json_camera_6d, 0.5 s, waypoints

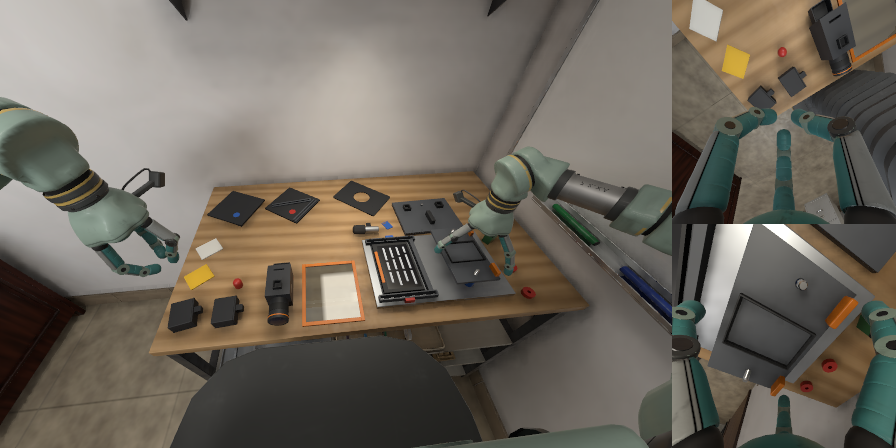R 361 63 647, 0 70 72, 99 -8 7, 142, tips 0 -94 139, 81 47 139, -81 47 139. L -321 64 449, 18 67 72, 98 -19 -6, 20, tips 0 18 147, 16 -9 147, -15 -9 147. Base. Head -6 46. Camera 1365, 0 -69 -72
{"right": {"position": [0.361, 0.063, 0.647], "rotation": [-0.106, -0.715, 0.692, 0.994, -0.075, 0.074], "gripper": 0.142, "thumb": [0.000, -0.094, 0.139], "index": [0.081, 0.047, 0.139], "middle": [-0.081, 0.047, 0.139]}, "left": {"position": [-0.321, 0.064, 0.449], "rotation": [-0.102, -0.718, 0.688, 0.979, -0.194, -0.058], "gripper": 0.020, "thumb": [0.000, 0.018, 0.147], "index": [0.016, -0.009, 0.147], "middle": [-0.015, -0.009, 0.147]}, "base": [0.000, 0.000, 0.000], "head": [-0.100, 0.799]}

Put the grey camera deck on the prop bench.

{"right": {"position": [0.361, 0.072, 0.657], "rotation": [-0.106, -0.715, 0.691, 0.994, -0.075, 0.075], "gripper": 0.142, "thumb": [0.000, -0.094, 0.139], "index": [0.081, 0.047, 0.139], "middle": [-0.081, 0.047, 0.139]}, "left": {"position": [-0.321, 0.063, 0.450], "rotation": [-0.102, -0.718, 0.688, 0.979, -0.194, -0.058], "gripper": 0.020, "thumb": [0.000, 0.018, 0.147], "index": [0.015, -0.009, 0.147], "middle": [-0.016, -0.009, 0.147]}, "base": [0.000, 0.000, 0.000], "head": [-0.100, 0.796]}
